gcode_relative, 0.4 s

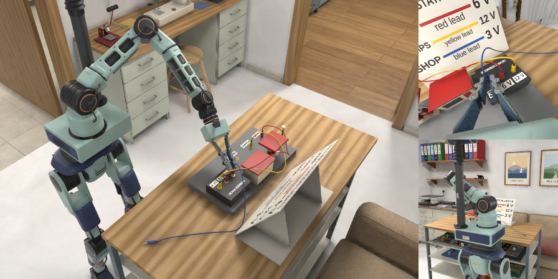R 543 269 110, 73 -26 -63, -33 -94 1, 11. Base. Camera 1144 -631 1201, -46 59 -66, 78 62 1

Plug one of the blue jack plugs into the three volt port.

G91 G1 X0.3 Y-0.7 Z-4.6 A0.0 B0.0 C0.0 S0.0
